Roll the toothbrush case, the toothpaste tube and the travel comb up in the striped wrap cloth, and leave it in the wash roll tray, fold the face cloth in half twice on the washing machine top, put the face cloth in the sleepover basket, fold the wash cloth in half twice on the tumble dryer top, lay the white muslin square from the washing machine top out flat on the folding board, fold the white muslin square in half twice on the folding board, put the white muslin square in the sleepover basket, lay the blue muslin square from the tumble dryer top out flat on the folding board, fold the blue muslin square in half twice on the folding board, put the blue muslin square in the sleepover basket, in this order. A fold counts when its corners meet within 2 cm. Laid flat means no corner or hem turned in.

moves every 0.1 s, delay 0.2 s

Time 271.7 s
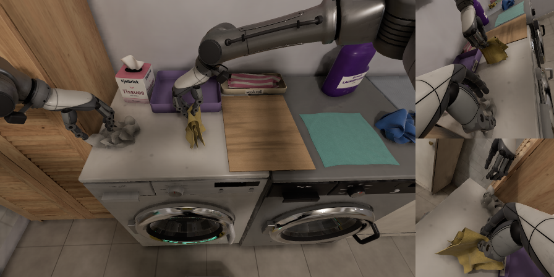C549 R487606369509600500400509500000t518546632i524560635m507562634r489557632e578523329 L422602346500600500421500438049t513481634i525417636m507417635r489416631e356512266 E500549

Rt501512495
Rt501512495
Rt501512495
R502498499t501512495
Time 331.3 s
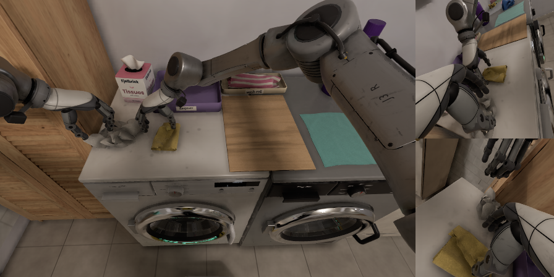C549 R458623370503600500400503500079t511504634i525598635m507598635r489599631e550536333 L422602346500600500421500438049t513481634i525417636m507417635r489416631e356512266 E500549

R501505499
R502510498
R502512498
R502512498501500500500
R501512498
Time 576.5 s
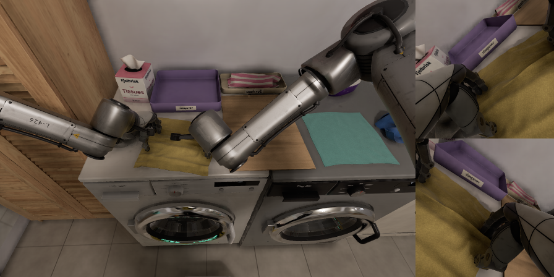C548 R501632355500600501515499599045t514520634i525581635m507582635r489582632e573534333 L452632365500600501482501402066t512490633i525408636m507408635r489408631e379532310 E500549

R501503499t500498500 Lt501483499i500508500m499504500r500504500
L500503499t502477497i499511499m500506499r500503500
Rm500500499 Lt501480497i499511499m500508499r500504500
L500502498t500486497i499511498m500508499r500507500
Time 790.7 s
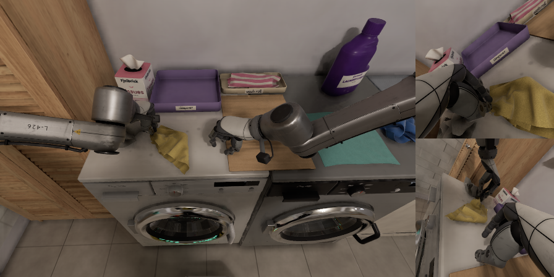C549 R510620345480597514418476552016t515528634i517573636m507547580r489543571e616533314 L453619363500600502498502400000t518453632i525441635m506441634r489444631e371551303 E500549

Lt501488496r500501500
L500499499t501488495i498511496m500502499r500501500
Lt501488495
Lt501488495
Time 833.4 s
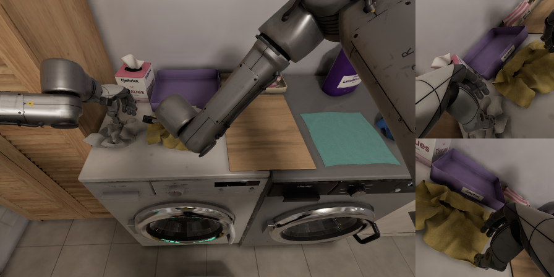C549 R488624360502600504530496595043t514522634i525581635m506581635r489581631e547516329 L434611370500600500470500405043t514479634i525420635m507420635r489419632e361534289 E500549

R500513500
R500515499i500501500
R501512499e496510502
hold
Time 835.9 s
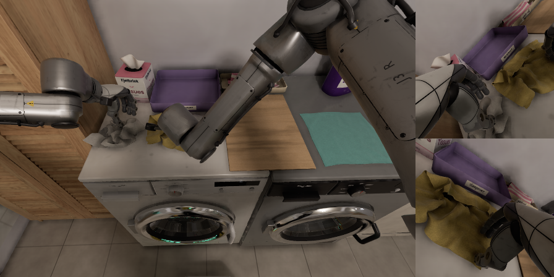C549 R488631361501600503530496595040t514523634i525578635m506579635r489578631e546522331 L434611370500600500470500405043t514479634i525420635m507420635r489419632e361534289 E500549

Rt500510498m500496500r500496500
R501501500t499505499i500496500m500496500r500496500
R501501500t499504500i500496500m500496500r500496500
R501501500t499504500i500496500m500496500r500497500
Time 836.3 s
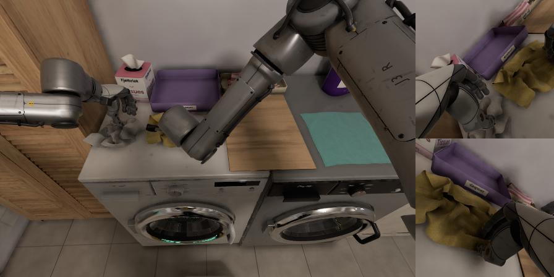C549 R488632361502600505530495595014t517541630i524568633m506573634r489572631e546523331 L434611370500600500470500405043t514479634i525420635m507420635r489419632e361534289 E500549

R501502500501500500500t499504499i500496499m500497500r500497500
R502502500t499504499i500495499m500496500r500496500
R502502501t499504499
Rt499503499r500497500
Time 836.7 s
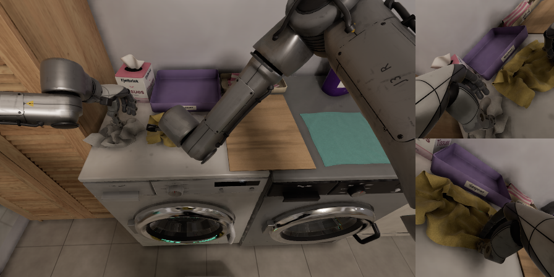C549 R488632362502600506530494595006t518544631i524565634m506568634r489568631e546523331 L434611370500600500470500405043t514479634i525420635m507420635r489419632e361534289 E500549

R501502499500500500500t499503500i500498500m500498501r500498500
Rt499501500m500499501r500498500
R501503499t499500501i500499501
Rt499498501r500498500
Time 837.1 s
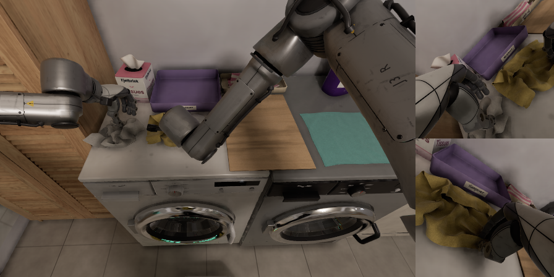C549 R488632363502600507530493595000t518546630i524562633m506565633r489564631e546524331 L434611370500600500470500405043t514479634i525420635m507420635r489419632e361534289 E500549

Rt498496502i500501501r500498500
Rt498495502r500498500
R501503498t499498501i501500500
Rt499505499i500496499m500498500r500499500
R501502498t500510496i499493498m500496499
Rt500510496r500499500
Rt500510496i499492497m500496499r500499500
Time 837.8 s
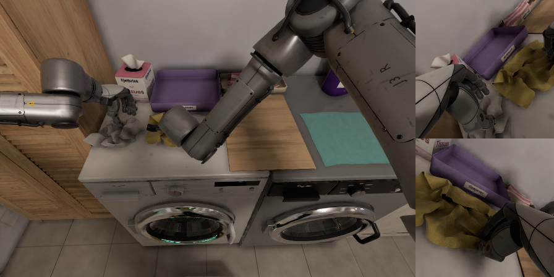C549 R488632363502600507530493595000t518547631i525561634m506563634r489561631e546523331 L434611370500600500470500405043t514479634i525420635m507420635r489419632e361534290 E500549

Rt500510496r500499500
Rt500510496r500499500
Rt500511496r500499500
Rt500511496
Rt500511496
Rt500510496
R502497499t500510496m500497499r500499500
R504493499499498500500t500510496
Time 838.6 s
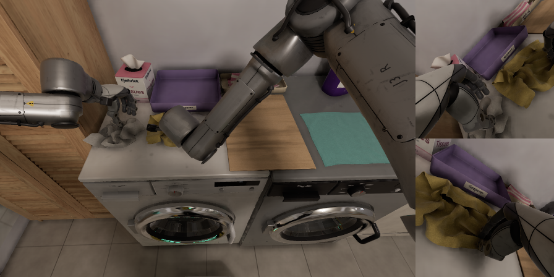C549 R488632363502600507530493595000t518547631i525561634m506561634r489559631e546523331 L434611370500600500470500405043t514479634i525420635m507420635r489419632e361534289 E500549

R508490499499496500500t500511496i498491497
R515492499499493500500t500511496
R519495500499490500500t500511496
R521497501499489500500t500511495i499490497m500497499e534503502
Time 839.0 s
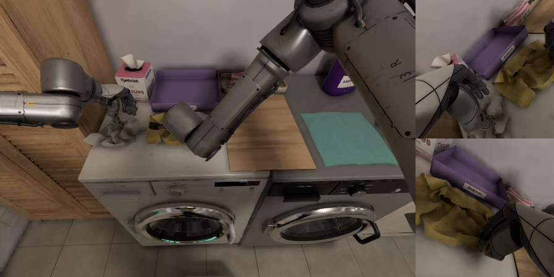C549 R491629362502600506526494596000t518548632i524561635m506560634r489558631e549521331 L434611370500600500470500405043t514479634i525420635m507420635r489419632e361534289 E500549

R521497501499489500500t500511495r500499500e540508502
R522497501499489501500t500512495e536504499
R521497501499489501500t501512495m500497499
R520497500498490500500t501512495i498490496
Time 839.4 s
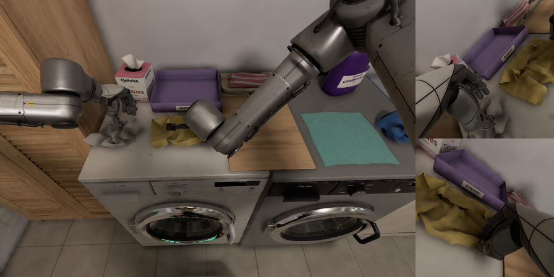C549 R499628363501600505510495599000t518547632i525560635m506560634r489557631e562521331 L434611370500600500470500405043t514479634i525420635m507420635r489419632e361534289 E500549

R518498500499491500500t501512495
R511499500t501512495m500497499
Rt501512495
Rt501512495
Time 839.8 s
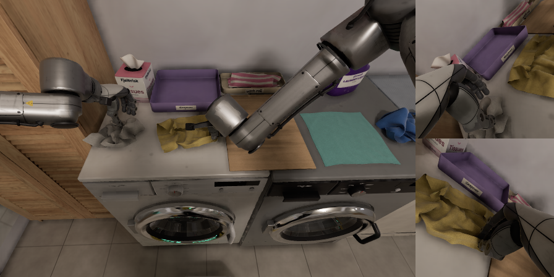C549 R506627364501600503496497600000t518547632i525560635m506559634r489557631e574520329 L434611370500600500470500405043t514479634i525420635m507420635r489419632e361533289 E500549

Rt501512495
Rt501512495 L505501498500498500500
Rt501512495 L515505498500493500500
R501499499t501512495 L523509497501489500500
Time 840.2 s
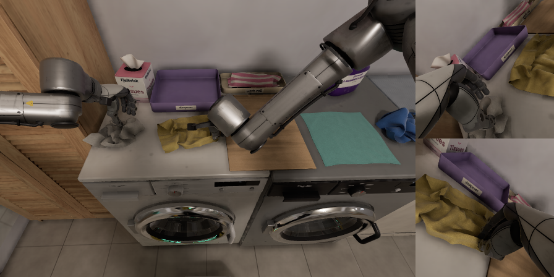C549 R506627364500600503496497600000t518547632i525560635m506559634r489557631e575520329 L434611370500600500470500404043t514479634i525420635m507420635r489419632e361533289 E500549

Rt501512495 L526511497501487500500
Rt501512495 L526511497501486500500
Rt501512495 L526510498502487500500
Rt501512495 L523509498502489500500
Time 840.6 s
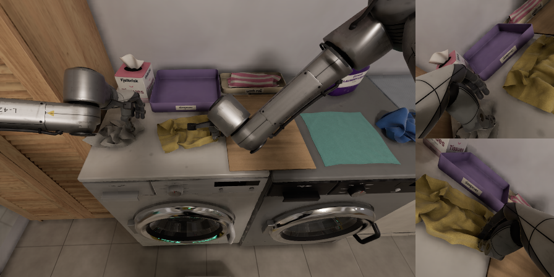C549 R506627364500600503496497600000t518547632i525560635m506559634r489557631e575520329 L442615369501600501486501401043t514479634i525420635m507420635r489419632e365539295 E500549

Rt501512495 L513505498
Rt501512495 L504500499500498501500
Rt501512495
Rt501512495 L501499498
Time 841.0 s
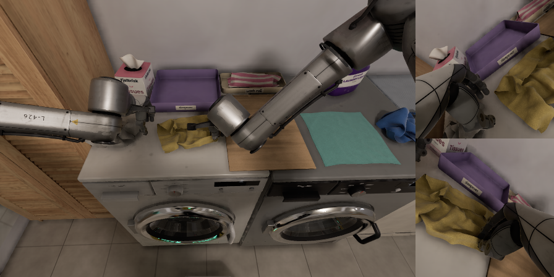C549 R506627363500600503496497600000t518547632i525560635m506559634r489557631e575520329 L449618368500600503499503400043t514479634i525420635m507420635r489419632e370546303 E500549

Rt501512495 Le501497502
Rt501512495
Rt501512495
R501499499500497500500t501512495 L502500499500499500500
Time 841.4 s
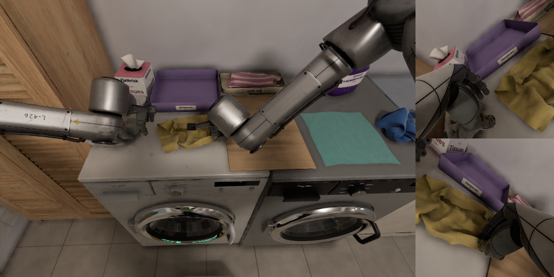C549 R506627364500600503496497600000t518547632i525560635m506559634r489557631e575520329 L449618368500600502499502400043t514479634i525420635m507420635r489419632e371545304 E500549

R501498499500491500500t501512495 L507502497500497500500
R502499500500485500500t501512495 L512504494500495500500
R502499500500483500500t501512495e514500497 L513505493501493500500
R502499500500483501500t501512495 L513505493501493500500
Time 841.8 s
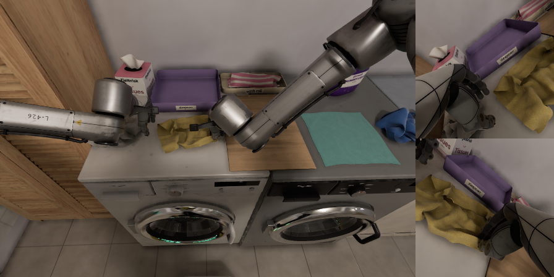C549 R506627364500600503487497599000t518547632i525560635m506559634r489557631e577520329 L451619368500600502502502400043t514479634i525420635m507420635r489419632e372545305 E500549

R501498499500483501500t501512495 L512504494500493500500
R502498499500483501500t501512495 L513504494500494500500
R502498500500483500500t501512495 L514504494500494501500
R502499500499483500500t501512495e510500497 L514504495500493501500
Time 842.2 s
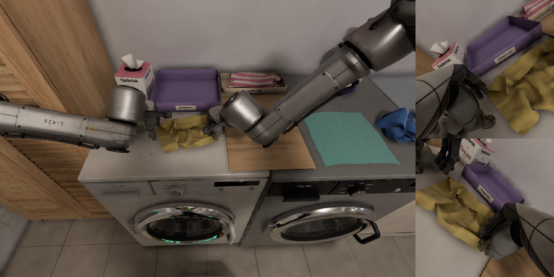C549 R506627364500600503463497593000t518547632i525560635m506559634r489557631e583520327 L456621365500600503513503401043t514479634i525420635m507420635r489419632e376549309 E500549

R501499499499483501500t501512495 L514503495501493500500
R501499499500483501500t501512495 L514504495501493500500
R501499499500483501500t501512495 L514504495500493500500
R501499499500486500500t501512495 L512504495500494500500
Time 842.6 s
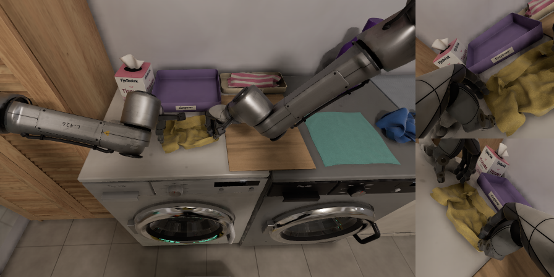C549 R506627364499600502441497581000t518548632i525560635m506559634r489557631e588520326 L461623363500600504522504403043t514479634i525420635m507420635r489419632e382553314 E500549

R501499499500492500500t501512495
Rt501512495
Rt501512495
R500499499t501512495
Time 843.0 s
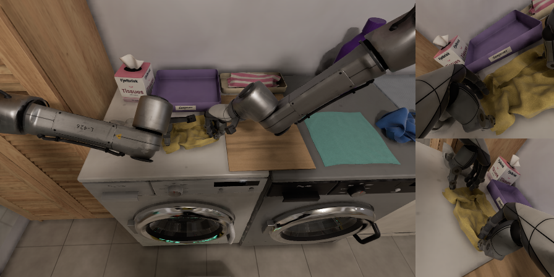C549 R506627364499600502428497569000t518548632i525560635m506559634r489557631e590521325 L465625362500600504529504404043t514479634i525420635m507420635r489419632e387557317 E500549

Rt501512495
Rt501512495
Rt501512495 L500500500
Rt501512495
Rt501512495
Rt501512495
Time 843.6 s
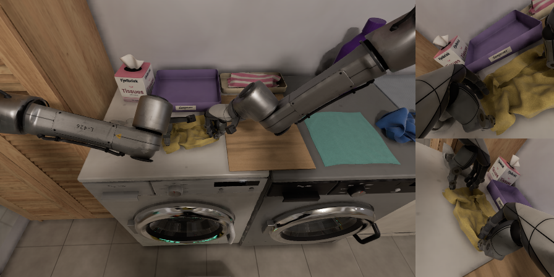C549 R506627364498600502428497570000t518548632i525560635m506559634r489557631e591521325 L465625362500600504529504404043t514479634i525420635m507420635r489419632e387557317 E500549

Rt501512495
Rt501512495 Lt500499500i500501500r500501500
Rt501512495 L500503498500498500500t500496500i500502500m500501500e503500502
Rt501512495 L499508495500497501500t500499500i500501500m500500501
Rt501512495 L499511493500496501500t500498500i500501500m500501500r500501500
Rt501512495 L499511493500495500500t500500499
Rt501512495 L499507496t500500499
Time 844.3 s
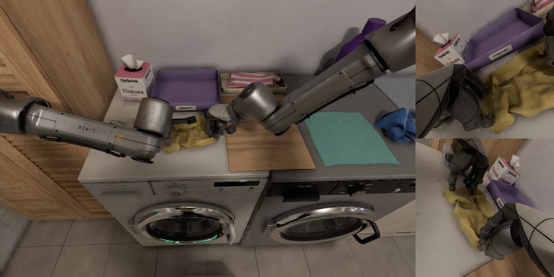C549 R506627364498600502428497570000t518548632i525560635m506559634r489557631e591521325 L465627362499600504531504405039t514477634i525421635m507421635r489420632e388557318 E500549

Rt501512495 L500503498t500501500
Rt501512495 Lt500500501
Rt501512495
Rt501512495 L500499499
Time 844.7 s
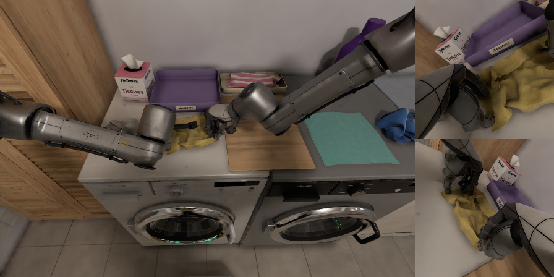C549 R506627364498600502428497570000t518548632i525560635m506559634r489557631e591521325 L464630360499600504535504406039t514477634i525422635m507421635r489421632e389560318 E500549

Rt501512495 L500500499
Rt501512495 L500502499
Rt501512495 L500504499
Rt501512495 L500504499
Rt501512495 L500505499
